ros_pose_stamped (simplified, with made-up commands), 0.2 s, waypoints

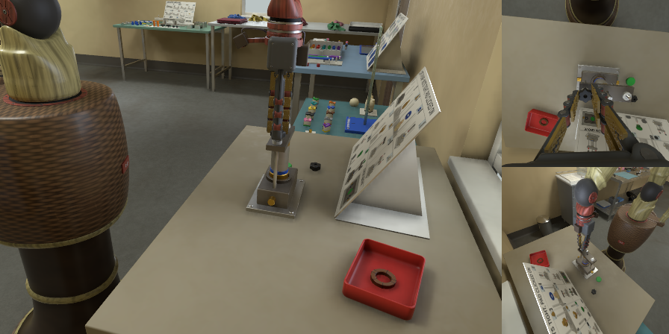R 578 -185 993, -1 0 -100, 15 99 0, 27. Base. Camera 495 -913 1263, 4 89 -44, 100 -3 3
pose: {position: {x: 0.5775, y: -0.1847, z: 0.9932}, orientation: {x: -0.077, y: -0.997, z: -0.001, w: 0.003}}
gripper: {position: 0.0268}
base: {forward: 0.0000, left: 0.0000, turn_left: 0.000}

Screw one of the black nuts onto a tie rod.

pose: {position: {x: 0.5794, y: -0.1856, z: 0.9945}, orientation: {x: -0.340, y: -0.940, z: 0.002, w: 0.000}}
gripper: {position: 0.0189}
base: {forward: 0.0002, left: -0.0001, turn_left: 0.000}
